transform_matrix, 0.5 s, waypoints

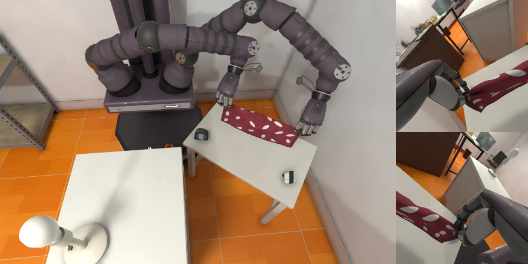R 279 372 679, 2 -1 -100, 86 -51 2, 1, tips 16 24 139, 21 39 139, 7 39 139, -12 42 136, -27 45 120. L 437 635 679, 1 -1 -100, -86 52 -2, 0, tips 15 -30 140, 22 -45 142, 2 -42 140, -12 -42 136, -27 -44 121. Camera 909 170 1381, -57 6 -82, 9 100 1
right matrix: 0.513 0.858 0.019 0.279 0.858 -0.513 -0.013 0.372 -0.002 0.023 -1.000 0.679; gripper: 0.001; thumb: 0.016 0.024 0.139; index: 0.021 0.039 0.139; middle: 0.007 0.039 0.139; ring: -0.012 0.042 0.136; little: -0.027 0.045 0.120
left matrix: -0.516 -0.856 0.015 0.437 -0.856 0.516 -0.015 0.635 0.005 -0.020 -1.000 0.679; gripper: 0.000; thumb: 0.015 -0.030 0.140; index: 0.022 -0.045 0.142; middle: 0.002 -0.042 0.140; ring: -0.012 -0.042 0.136; little: -0.027 -0.044 0.121

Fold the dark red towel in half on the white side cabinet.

right matrix: 0.491 0.871 0.007 0.286 0.871 -0.490 -0.009 0.346 -0.005 0.010 -1.000 0.696; gripper: 0.000; thumb: 0.019 0.061 0.125; index: 0.017 0.023 0.130; middle: 0.005 0.032 0.134; ring: -0.013 0.043 0.136; little: -0.027 0.044 0.120
left matrix: -0.493 -0.870 0.011 0.437 -0.870 0.493 -0.007 0.612 0.001 -0.013 -1.000 0.696; thumb: 0.020 -0.073 0.121; index: 0.017 -0.021 0.128; middle: 0.005 -0.031 0.134; ring: -0.012 -0.043 0.136; little: -0.027 -0.045 0.121
